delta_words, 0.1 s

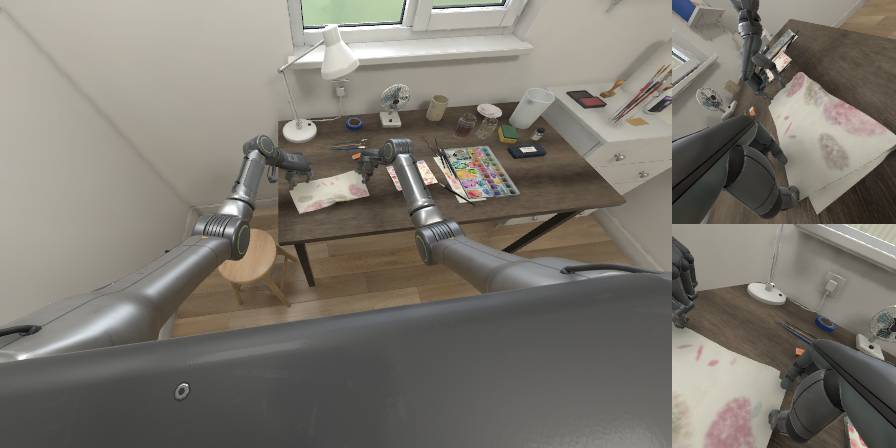R 111 708 668, -19 98 -7, -27 2 96, 20, tips 18 29 148, 18 82 149, 8 52 89, -12 48 78, -25 47 71. L -145 707 632, -5 99 15, -94 0 -34, 20, tips 18 -29 148, 18 -82 149, 7 -52 89, -12 -48 79, -26 -46 71. Camera 728, 0 86 52, 100 0 0

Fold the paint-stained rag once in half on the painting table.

R down 5 away 1 cw 1 open 1t500500500i500501501m499500500r500500500l500500500 L left 1 down 6 away 1 tipaway 1 cw 1 close 1t500500500i500500500m501500499r500500500l500500501
